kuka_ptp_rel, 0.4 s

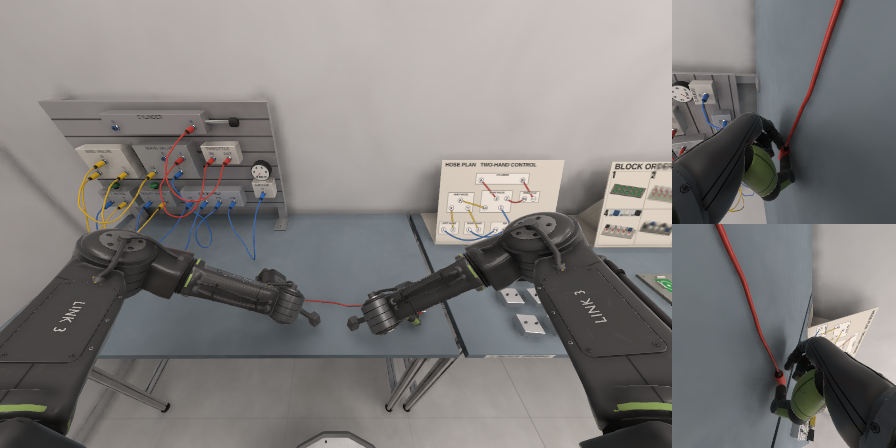R joints 87 20 -132 109 42 -100 94, 430 -229 859, -8 -70 -71, 99 -11 0, 13, tips 17 27 107, 17 67 108, 6 44 74, -10 40 66, -21 39 59. L joints 83 25 -126 104 27 -92 78, 484 220 852, 8 70 -71, -99 12 0, 2, tips 18 -34 106, 19 -58 108, 7 -44 67, -10 -40 59, -21 -40 54. Torso joints 467. Base. Head 0 40. Camera 109 0 1446, 76 0 -65, 0 -100 0

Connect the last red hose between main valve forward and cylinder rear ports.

R: PTP_REL {A1 -0.72, A2 -0.09, A3 -0.24, A4 -0.43, A5 -0.52, A6 0.16, A7 0.30}
R: GRIP(13.4)
L: GRIP(0.0)
L: SET_middle({middle_x 0.0, middle_y 0.0, middle_z -2.3})
L: SET_ring({ring_x 0.0, ring_y -0.5, ring_z -0.9})
L: SET_little({little_x -0.5, little_y -1.2, little_z -2.2})
